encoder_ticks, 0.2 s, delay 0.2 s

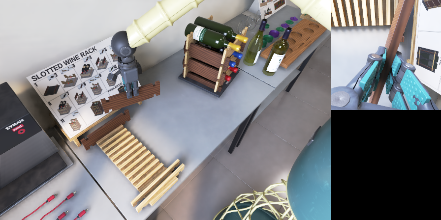R joints 113 2 47 79 -54 -57 -12, 814 123 1054, 1 0 -100, 93 -36 1, 12. Torso joints 796. Base. Camera 276 491 1708, 43 -46 -77, -73 -68 0
3330,2070,2584,2944,1429,1394,1914,12,796,0,0,2048

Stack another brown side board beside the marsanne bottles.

3410,2154,2551,3041,1450,1397,2027,0,796,0,0,2048
